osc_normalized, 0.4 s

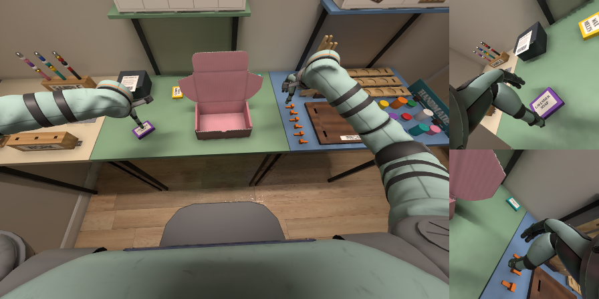R 578 -270 110, 0 0 -100, 100 -8 0, 49, tips 12 8 104, 18 70 105, 4 70 105. L 503 319 86, 0 0 -100, -74 -67 0, 77, tips 13 6 105, 18 -84 105, 3 -84 105. Base. Camera 129 -3 544, 45 -3 -89, -4 -100 1

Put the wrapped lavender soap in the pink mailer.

[-0.005, 0.001, 0.003, 0.000, 0.000, 0.000, -0.21, 0.000, 0.000, 0.000, 0.000, 0.000, 0.000, 0.000, 0.000, 0.000, 0.013, 0.007, -0.109, 0.000, 0.000, 0.000, -0.91, 0.000, 0.000, 0.000, 0.000, 0.000, 0.000, 0.000, 0.000, 0.000, 0.000, 0.000, 0.000]
